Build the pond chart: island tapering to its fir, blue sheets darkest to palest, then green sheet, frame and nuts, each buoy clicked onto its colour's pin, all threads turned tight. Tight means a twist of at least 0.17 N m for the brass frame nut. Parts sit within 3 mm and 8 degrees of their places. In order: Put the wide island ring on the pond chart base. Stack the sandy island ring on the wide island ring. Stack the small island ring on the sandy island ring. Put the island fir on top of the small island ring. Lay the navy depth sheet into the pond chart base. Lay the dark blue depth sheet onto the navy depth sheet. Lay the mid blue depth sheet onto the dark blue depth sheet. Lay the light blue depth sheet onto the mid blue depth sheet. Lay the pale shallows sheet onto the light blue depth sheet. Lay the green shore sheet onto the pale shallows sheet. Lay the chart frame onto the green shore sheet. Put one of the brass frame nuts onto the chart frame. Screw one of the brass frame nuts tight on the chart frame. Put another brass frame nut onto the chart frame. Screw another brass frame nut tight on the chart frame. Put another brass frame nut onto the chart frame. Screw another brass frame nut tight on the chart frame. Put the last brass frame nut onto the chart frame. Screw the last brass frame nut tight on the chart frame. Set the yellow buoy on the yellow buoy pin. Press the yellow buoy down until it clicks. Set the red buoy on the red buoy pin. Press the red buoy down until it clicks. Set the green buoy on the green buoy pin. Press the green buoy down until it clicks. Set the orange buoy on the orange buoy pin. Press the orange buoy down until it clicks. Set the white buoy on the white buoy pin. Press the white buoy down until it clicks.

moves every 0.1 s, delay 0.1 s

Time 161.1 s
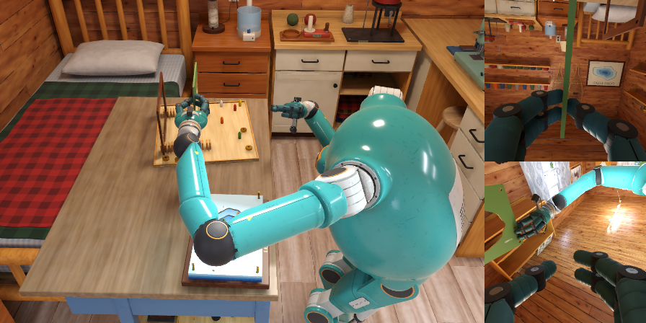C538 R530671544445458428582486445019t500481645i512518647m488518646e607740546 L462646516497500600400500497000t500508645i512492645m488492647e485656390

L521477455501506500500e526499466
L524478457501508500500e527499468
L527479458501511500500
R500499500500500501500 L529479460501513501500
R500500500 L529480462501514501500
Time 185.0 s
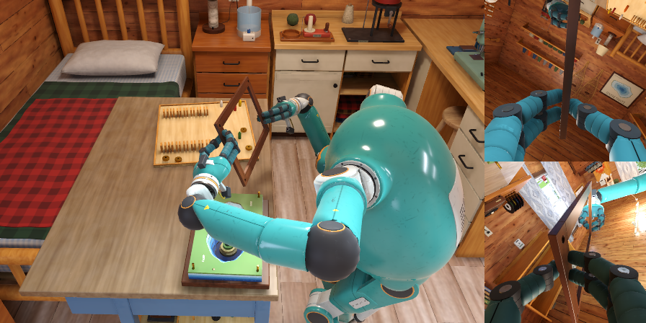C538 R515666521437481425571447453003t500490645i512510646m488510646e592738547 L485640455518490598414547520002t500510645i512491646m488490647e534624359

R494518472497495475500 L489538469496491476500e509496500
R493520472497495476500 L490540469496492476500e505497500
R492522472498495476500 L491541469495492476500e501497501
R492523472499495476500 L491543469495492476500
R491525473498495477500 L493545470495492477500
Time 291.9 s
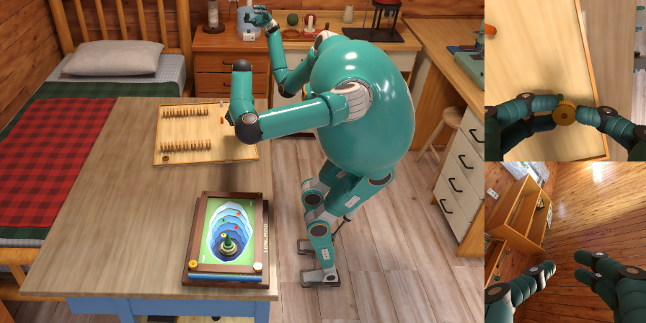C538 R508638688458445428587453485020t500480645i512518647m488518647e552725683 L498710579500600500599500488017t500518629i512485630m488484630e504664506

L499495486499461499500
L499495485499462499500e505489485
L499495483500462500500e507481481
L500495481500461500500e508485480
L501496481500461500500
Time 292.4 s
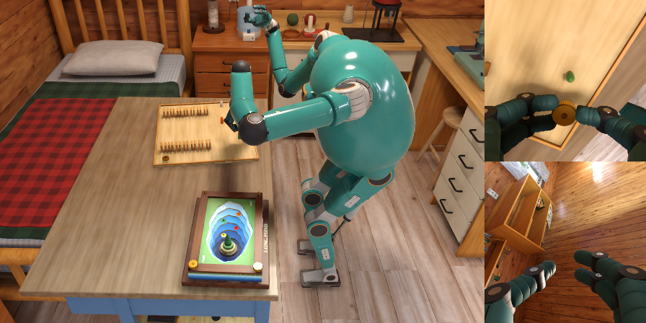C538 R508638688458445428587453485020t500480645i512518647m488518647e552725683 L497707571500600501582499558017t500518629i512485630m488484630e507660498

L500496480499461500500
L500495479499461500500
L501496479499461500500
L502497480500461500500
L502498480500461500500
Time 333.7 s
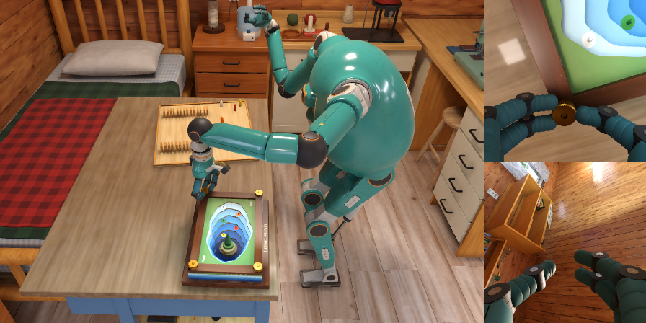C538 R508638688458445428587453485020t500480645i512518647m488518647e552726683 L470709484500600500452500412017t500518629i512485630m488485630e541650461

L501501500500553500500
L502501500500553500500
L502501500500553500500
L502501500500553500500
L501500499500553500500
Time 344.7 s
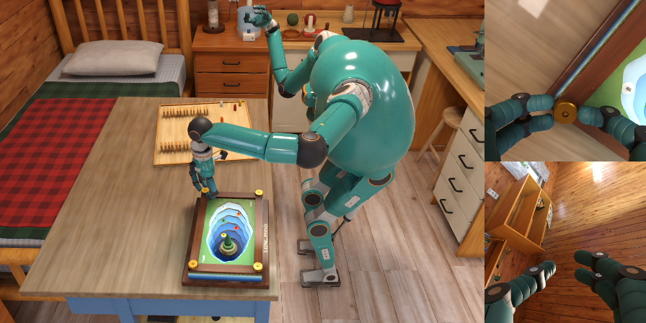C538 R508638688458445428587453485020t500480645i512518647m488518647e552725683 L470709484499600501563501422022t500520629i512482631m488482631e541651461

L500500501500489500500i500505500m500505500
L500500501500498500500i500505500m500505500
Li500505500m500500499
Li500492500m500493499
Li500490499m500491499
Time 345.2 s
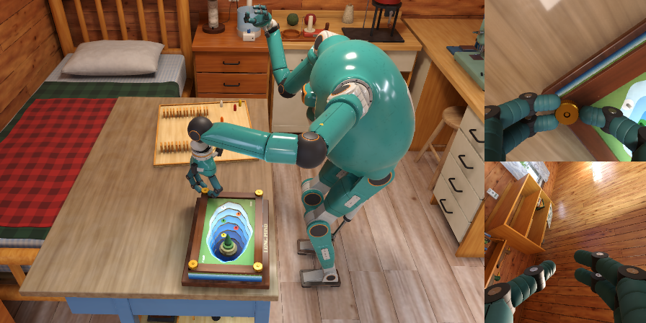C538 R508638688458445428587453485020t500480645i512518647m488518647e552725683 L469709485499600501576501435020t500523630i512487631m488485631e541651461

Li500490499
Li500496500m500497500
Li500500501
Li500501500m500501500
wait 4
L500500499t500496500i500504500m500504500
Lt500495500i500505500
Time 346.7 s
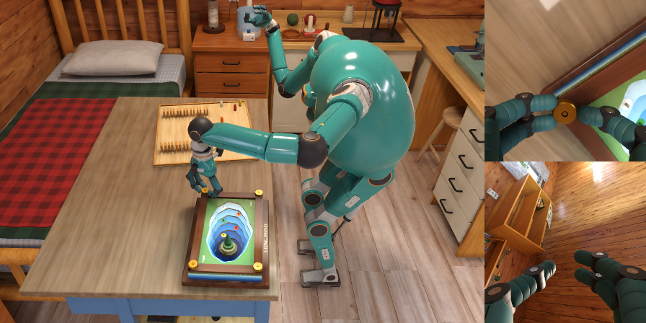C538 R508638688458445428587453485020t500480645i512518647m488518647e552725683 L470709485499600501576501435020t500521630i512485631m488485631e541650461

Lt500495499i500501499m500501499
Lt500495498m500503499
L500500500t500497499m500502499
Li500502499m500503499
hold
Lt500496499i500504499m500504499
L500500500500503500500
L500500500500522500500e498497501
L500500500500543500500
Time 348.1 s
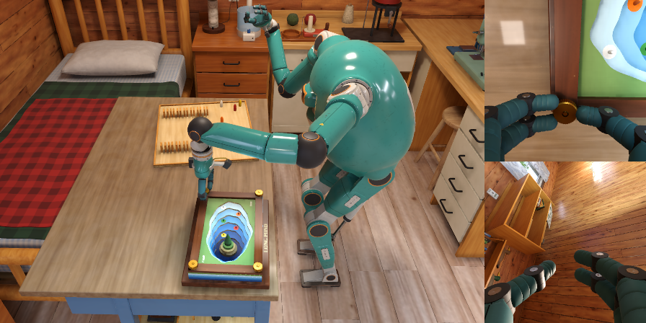C538 R508638688458445428587453485020t500480645i512518647m488518647e552725683 L470709484500600500482500402017t500519629i512485631m488485631e541650461

L500500500500554500500
L500500500500554500500
L500500500500554500500
L500500500500554500500e501496500
L500500500501554500500
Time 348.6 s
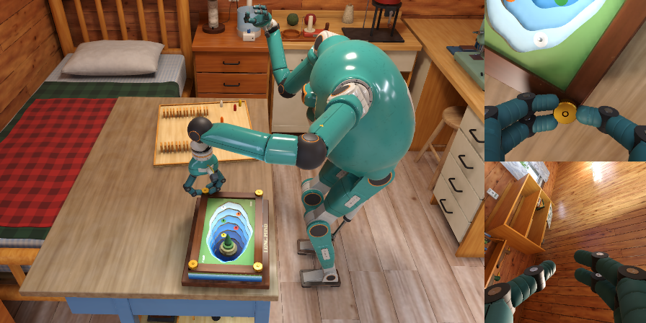C538 R508638688458445428587453485020t500480645i512518647m488518647e552725683 L470709484500600500407500463017t500519629i512485631m488485631e541652461

L500499500501555500500
L500500501500555500500
L500500501500554501500
L500499500500554500500
L500499500500555500500
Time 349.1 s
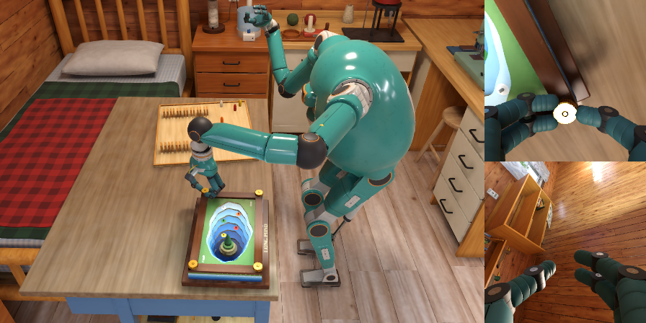C538 R508638688458445428587453485020t500480645i512518647m488518647e552725683 L470709484500600500420499560017t500519629i512485631m488486631e541651461

L500500500500555500500
L500500500501555500500
L500499500501555500500
L500499500500554500500
L500500500500554501500
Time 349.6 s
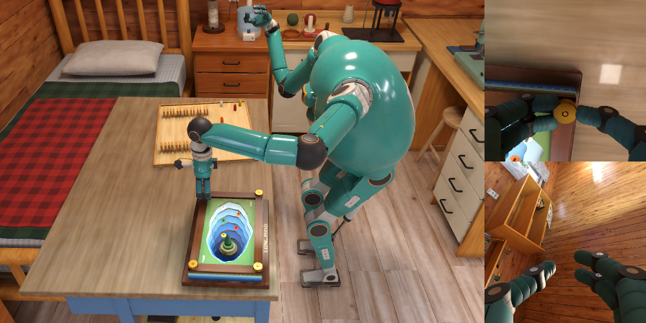C538 R508638688458445428587453485020t500480645i512518647m488518647e552725683 L470709484500600501510499600017t500519630i512485631m488486631e541652461

L500499500500555501500
L500499500500555500500e500498500
L500499500500554500500
L500499500501554500500t500496498i500503498m500504497
L500499500501555500500t500499499i500501499m500501499
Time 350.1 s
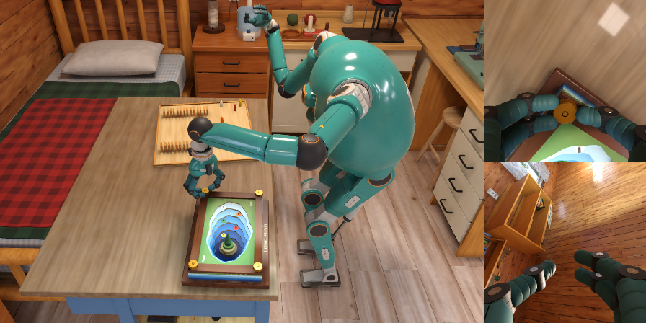C538 R508638688458445428587453485020t500480645i512518647m488518647e552726683 L470709484499600500590500543017t500519630i512485631m488486631e541652461

L500499500500546500500t500501500i500499500m500499500
L500499500499509500500t500502500i500498500m500498500
L500499501500470500500t500503500i500497500m500497500
L500499501500451500500t500504500i500496500m500495500
L500499500500447500500t500504500i500494500m500494500e501495500
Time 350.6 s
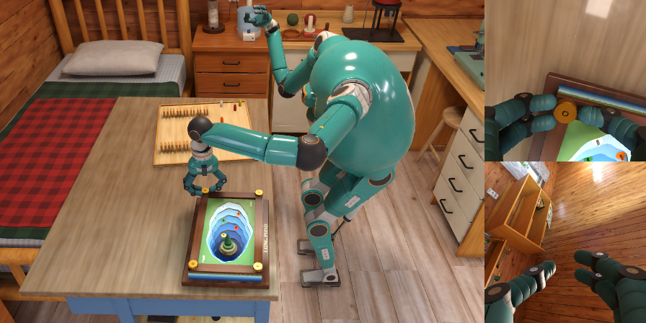C538 R508638688458445428587453485020t500480645i512518647m488518647e552726683 L470708485499600501596500528023t500522630i512483631m488483631e541653461

L500500500500448500500t500502500
L500500499500448500500
L501501500500447499500
L500500500500447499500
L500500500499447500500
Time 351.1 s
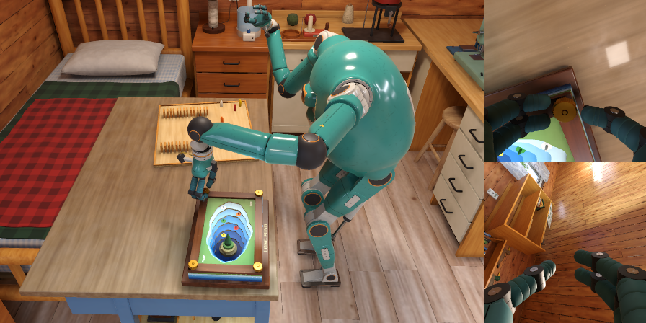C538 R508638688458445428587453485020t500480645i512518647m488518647e552725683 L470708485500600501530499595030t500525630i512477631m488478631e541651461

L500500500499447500500
L500500500500447500500t500499500
L500500500500448500500
L500500500500447500500
L500500500500447500500
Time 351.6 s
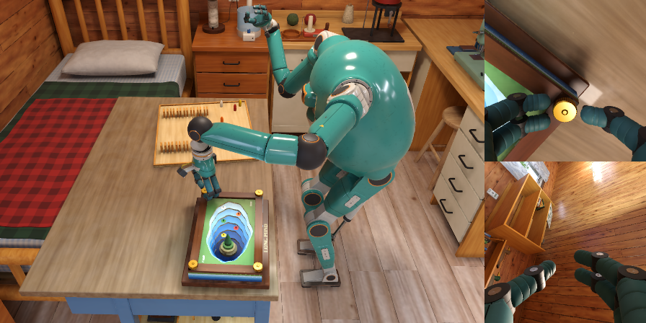C538 R508638688458445428587453485020t500480645i512518647m488518647e552725683 L470708485500600500437499577030t500524630i512477631m488477631e541652461

L500500500500447500500e500497500
L500500500500447499500
L500500500500447499500
L500500500499447500500
L500501500499447500500
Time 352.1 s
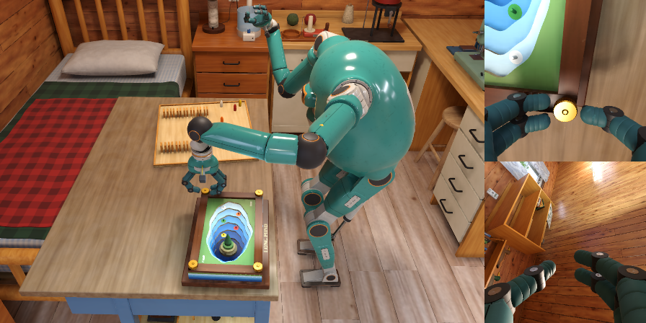C538 R508638688458445428587453485020t500480645i512518647m488518647e552726683 L470708485500600501401500488030t500524630i512477631m488477631e541651461

L500500500500448500500
L500500500500448500500
L500501500500447500500i500501500m500501500e501496500
L500502500500448500500t500498499i500502499m500503499
L500501500500447500500t500499500i500501500m500501500
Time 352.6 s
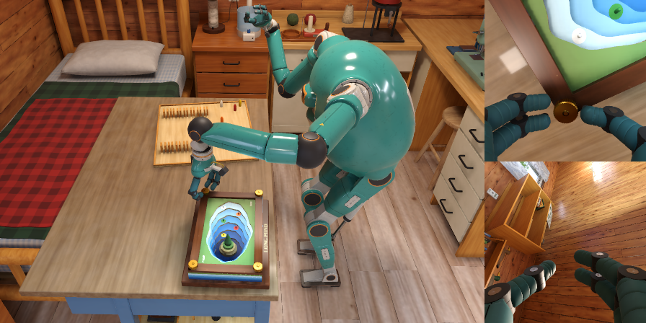C538 R508638688458445428587453485020t500480645i512518647m488518647e552726683 L470709485499600500455500411029t500524630i512478631m488478631e541651461

L500501500500447499500t500499500i500501500
L500500500500447500500t500497500i500504500m500504500
L500499500500447500500t500496500i500505500m500505500
L500499500500451500500t500496500i500505500m500505500
L500500501500469500500t500496500i500505500m500505500
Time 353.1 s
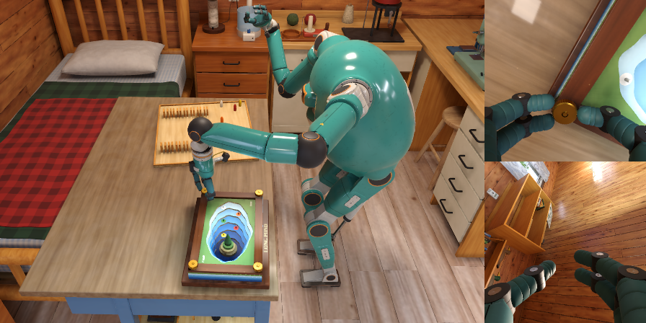C538 R508638688458445428587453485020t500480645i512518647m488518647e552725683 L470709484500600500549500413021t500520629i512482631m488482631e541650461

Lt500502500i500505500m500505500
Li500502500m500500499
Lt500498499i500501499m500501499
L500500499500503500500t500494497i500502498m500503498
L500500499500518500500t500489495i500505497m500507497
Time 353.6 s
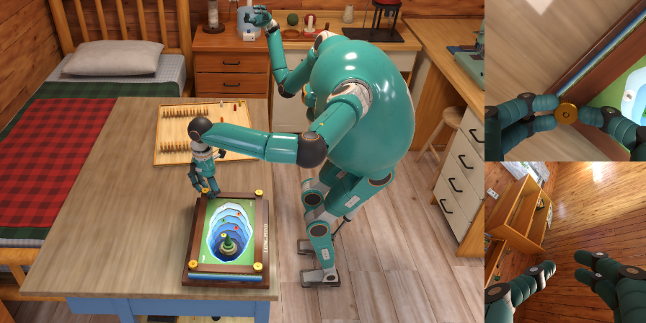C538 R508638688458445428587453485020t500480645i512518647m488518647e552725683 L470709485500600500564501423019t500521630i512485631m488485631e541650461

L500500500500534500500t500486492i500510494m500511494
L500500500500542500500t500486492i500511494m500512494
L500499501500544500500t500486492i500512494m500513494
L500499501500544500500e501497500
L500499501500544500500
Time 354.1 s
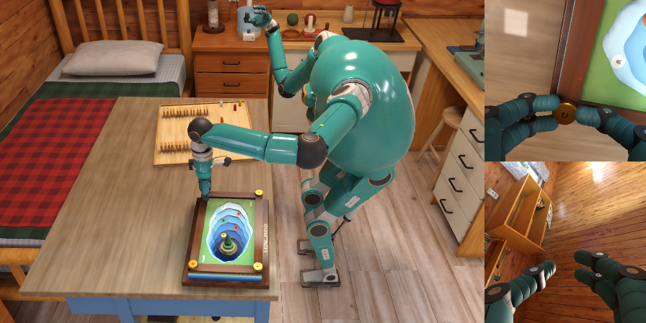C538 R508638688458445428587453485020t500480645i512518647m488518647e552725683 L470709484500600500502500400015t500518629i512487630m488486630e541651461

L500499501500543500500
L500499501500544500500
L500499501501544500500
L500499501500544500500
L500499501500544500500
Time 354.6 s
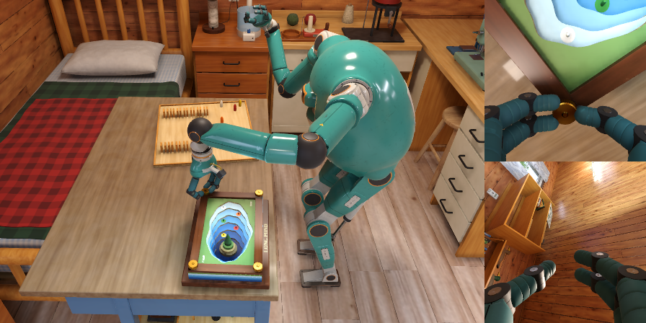C538 R508638688458445428587453485020t500480645i512518647m488518647e552725683 L470709484500600501428500430014t500518629i512487630m488486630e541651461

L500499501500543500500
L500499501500544500500
L500499501500544501500
L500499501500543501500
L500499501500543500500
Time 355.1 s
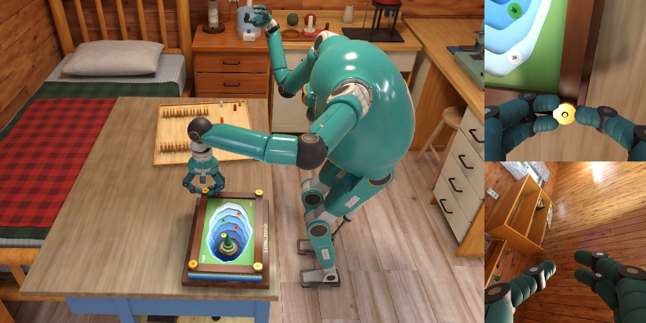C538 R508638688458445428587453485020t500480645i512518647m488518647e552725683 L470709484499600500400499505014t500518629i512487630m488486630e541652461

L500499501500543500500
L500499500500544500500e500498500
L500499500500544500500
L500499500500544500500
L500499500500544500500
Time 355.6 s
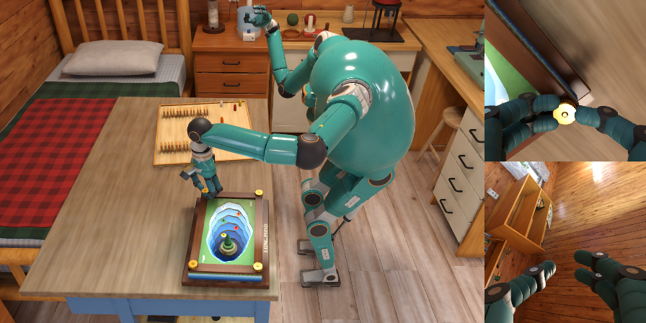C538 R508638688458445428587453485020t500480645i512518647m488518647e552726683 L469709484500600500435500576014t500518629i512487630m488486630e540652461

L500499500500544500500
L500499500501544500500
L500499500501544501500
L500499500500543501500
L500499500500543500500
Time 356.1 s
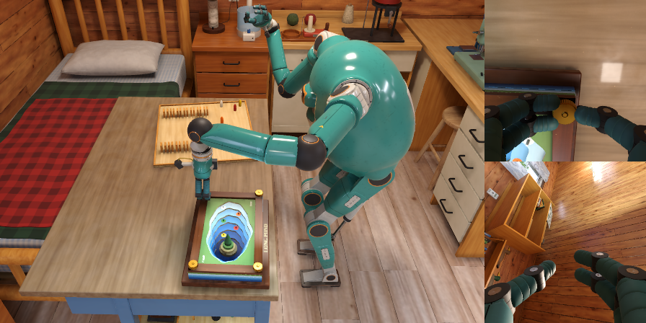C538 R508638688458445428587453485020t500480645i512518647m488518647e552726683 L470709485499600501512499599015t500518629i512487630m488486630e541652461

L500499500500544500500e501496500
L500499500500544500500
L500499500500544500500
L500499500501544500500
L500499500501544500500
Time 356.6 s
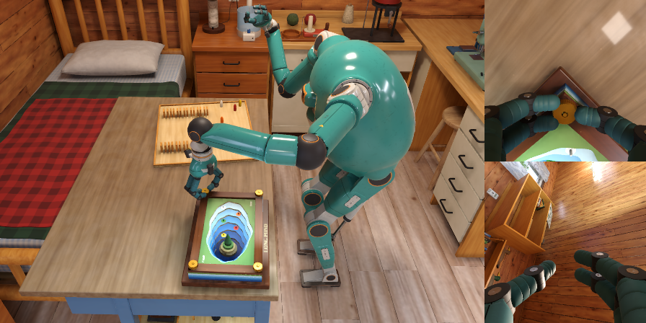C538 R508638688458445428587453485020t500480645i512518647m488518647e552725683 L470709485500600500581500559015t500518629i512487630m488486630e541652461

L500499500500541500500
L500499500500525500500
L500500500500490500500
hold
hold
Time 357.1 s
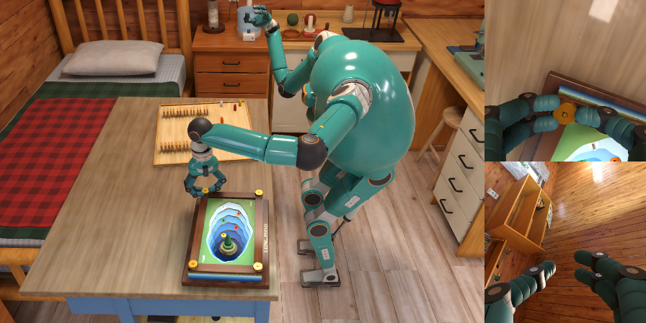C538 R508638688458445428587453485020t500480645i512518647m488518647e552725683 L470709485500600500595500531014t500518629i512487630m488486630e541652461

hold
hold
L500500500500506500500
L500500500500512500500
L500500500500514500500
L500500500501513500500
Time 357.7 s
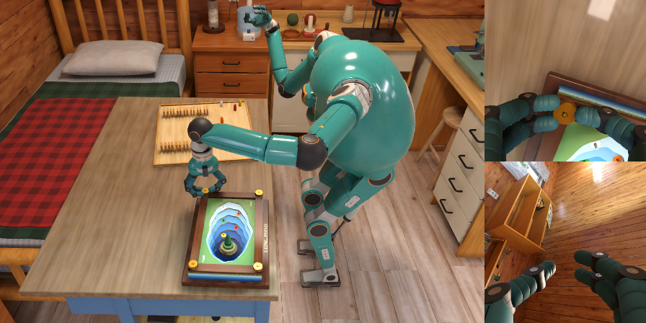C538 R508638688458445428587453485020t500480645i512518647m488518647e552725683 L470709485500600500598500521015t500518629i512487630m488486630e541652461

L500500500501508500500
L500500500500503500500
hold
Lt500486493i500512493
L500500501500501500500
L500500501500506500500
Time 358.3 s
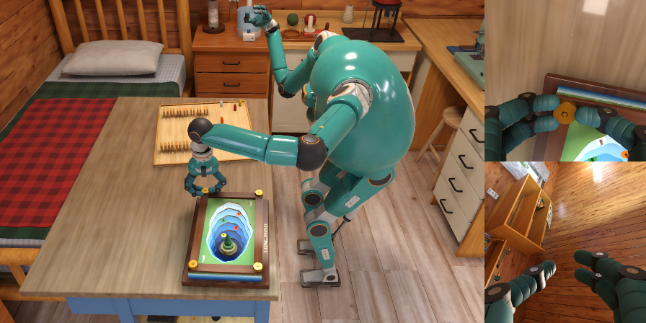C538 R508638688458445428587453485020t500480645i512518647m488518647e552725683 L470709484500600501599500512015t500518629i512486630m488487630e541652461

L500500500500512500500
L500500501500514500500
L500500501500513500500
L500500501500509500500
hold
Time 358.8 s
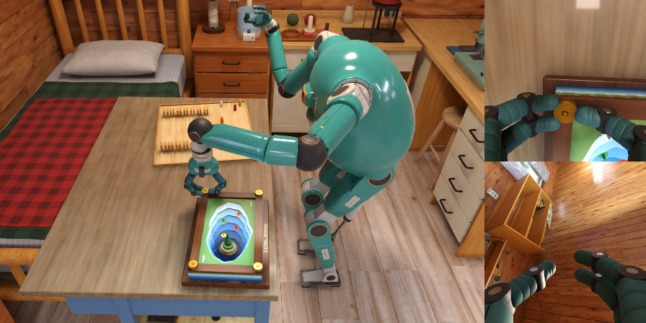C538 R508638688458445428587453485020t500480645i512518647m488518647e552725683 L470709484500600500600500494014t500518629i512485630m488488630e541653461

L500499502
hold
hold
L500499502500504500500
L500499502500508500500
hold
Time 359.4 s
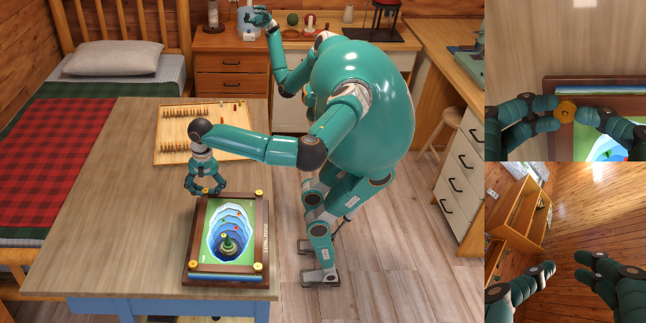C538 R508638688458445428587453485020t500480645i512518647m488518647e552725683 L470709484500600500599500489014t500518629i512485630m488488630e541653461

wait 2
Lt500493496i500507496m500505497
Lt500501500i500501500m500501500
L500498502t500502500i500499500m500499500
Lt500502500i500498500m500497500
L501497502t500503500i500497500m500496500
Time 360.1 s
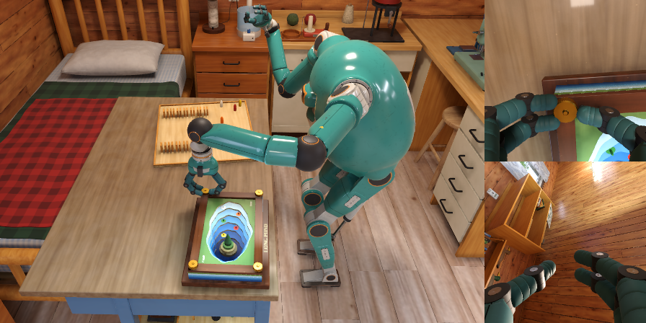C538 R508638688458445428587453485020t500480645i512518647m488518647e552725683 L469709484500600500599500485018t500520630i512484631m488487631e541653461

L501495501500501500500t500505500i500494499m500491499
L500488501t500504500i500495500m500492499
L500482503t500496500i500501500m500499500
L501485520500503500500t500491498i500505499m500506499
L503493539500506500500t500494500i500503500m500503500
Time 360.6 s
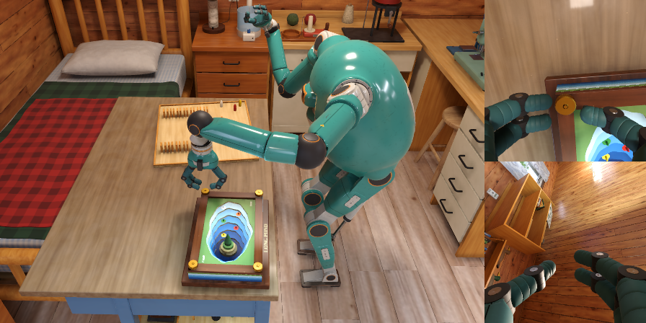C538 R508638688458445428587453485020t500480645i512518647m488518647e552725683 L470703486500600501599500483025t500522630i512480631m488480631e540651461

L504499552500507500500t500498499i500501499
L504501557500507500500t500494497i500505498m500504498
L505502559500508500500t500501500i500501500m500501500e476506517
L506503558500508499500t500496498i500505498m500506498
L506503559500508499500t500502502i500500501m500500501
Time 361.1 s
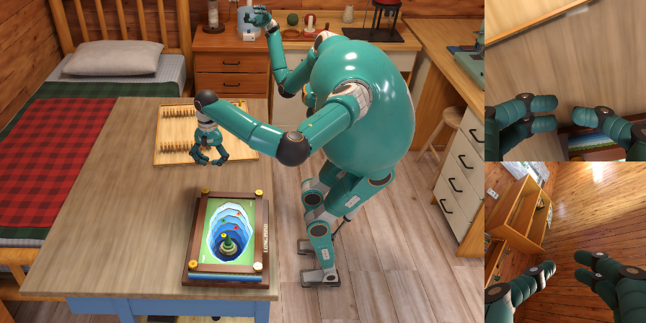C538 R508638688458445428587453485020t500480645i512518647m488518647e552725683 L472703516500600500595500469014t500516628i512485629m488484629e531654467

L507503558501508500500t500498500i500502500m500502500
L508503558501508500500t500502502i500499502m500498502
L509503559500507500500m500499501
L509503558500507500500
L510503559501508500500
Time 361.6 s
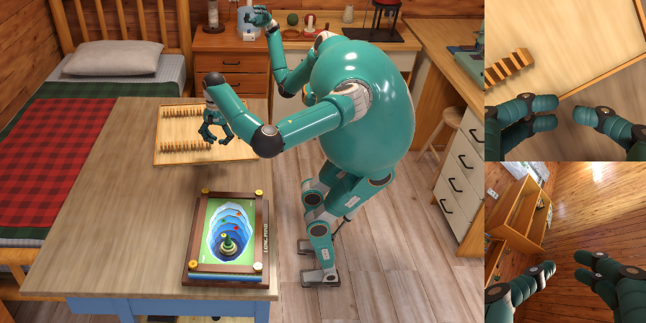C538 R508638688458445428587453485020t500480645i512518647m488518647e552725683 L476705548500600500590500456014t500516629i512485631m488485630e516659483

L510503559501507500500
L510503557500507500500
L511503558500507500500
L512503558500507500500
L512503558501507500500
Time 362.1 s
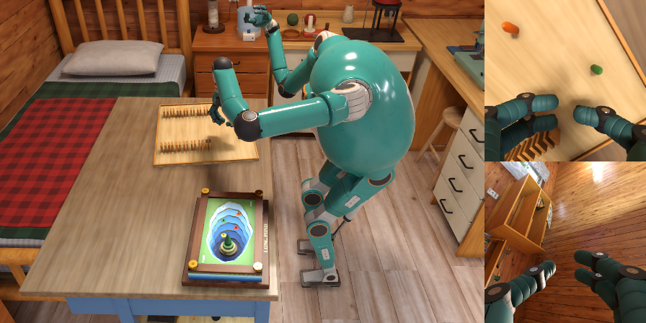C538 R508638688458445428587453485020t500480645i512518647m488518647e552725683 L482706579501600500583499444015t500517629i512485631m488485630e504662507

L512503558501507500500
L513503557501507501500
L514503557500506501500
L515504557500506500500
L515504557501506500500
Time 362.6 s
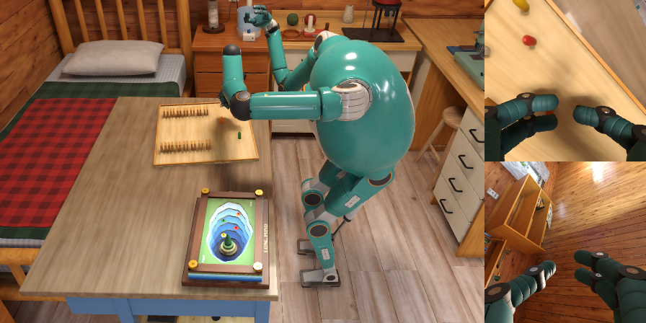C538 R508638688458445428587453485020t500480645i512518647m488518647e552725683 L489708611500600500575499434015t500517629i512485631m488485630e500662535

L514503552501506500500
L514503547500505501500
L511503536500504501500
L507502524501503500500
L503500511
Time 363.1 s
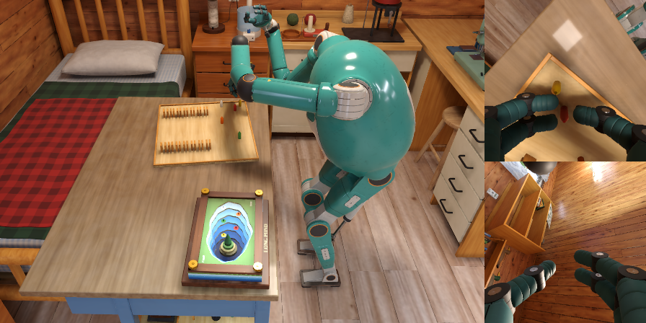C538 R508638688458444428587453485020t500480645i512518647m488518647e552725683 L496710636500600499569499427015t500517629i512485631m488485630e505660561

L501500503
hold
hold
L498507501
L497514502500500501500
L498518502
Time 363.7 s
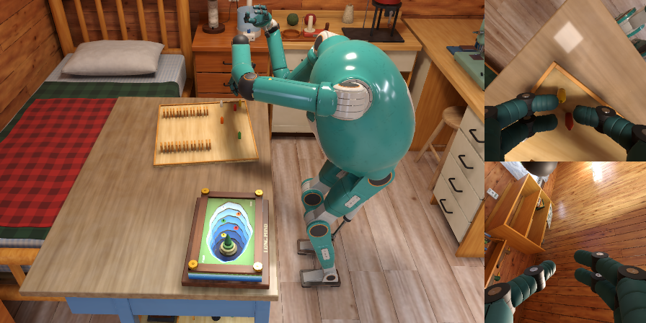C538 R508638688458445428587453485020t500480645i512518647m488518647e552725683 L496711638500600500568500427015t500517629i512485631m488485630e506660564

L499518501
L500515500
L500510500
L500506500
L500502500
